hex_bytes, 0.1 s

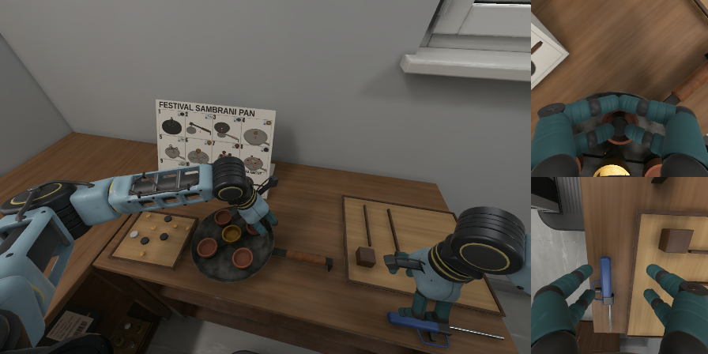R 300 481 142, 0 100 0, 17 0 99, 66, tips 19 -41 132, 19 41 131, -19 41 131, -19 -41 131. L -10 497 329, 27 94 21, 59 1 -81, 0, tips 19 5 109, 19 -7 109, -19 -13 108, -19 14 108. Base. Head 12 45. Camera 586, 0 71 71, 100 0 0

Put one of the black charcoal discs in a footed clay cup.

8008008008008008006938008008008008008008008008008008008007F380B80A800800800FFC800800800800800800800800800800800800800800800800800
